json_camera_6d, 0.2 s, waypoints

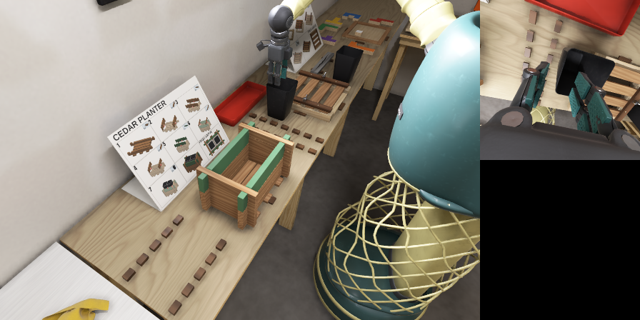R 150 -335 1228, 4 66 75, 52 -66 55, 46. Camera 854, 0 -71 -71
{"arm": {"position": [0.150, -0.335, 1.228], "rotation": [-0.855, -0.365, 0.367, 0.516, -0.658, 0.548], "gripper": 0.046}}

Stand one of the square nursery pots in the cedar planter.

{"arm": {"position": [0.153, -0.319, 1.251], "rotation": [-0.851, -0.371, 0.372, 0.524, -0.655, 0.545], "gripper": 0.030}}
